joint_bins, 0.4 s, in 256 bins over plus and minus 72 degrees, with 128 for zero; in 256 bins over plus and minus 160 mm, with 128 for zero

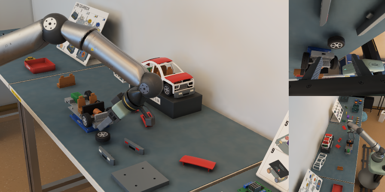R joints 24 62 -38 66 36 108 -3, 445 -318 82, -34 61 -72, -87 -49 0, 68. Torso joints 525. Base. Camera -83 -1351 671, 50 77 -39, 84 -54 0

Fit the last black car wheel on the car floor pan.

127 131 129 132 128 123 127 157 128 128 128 128
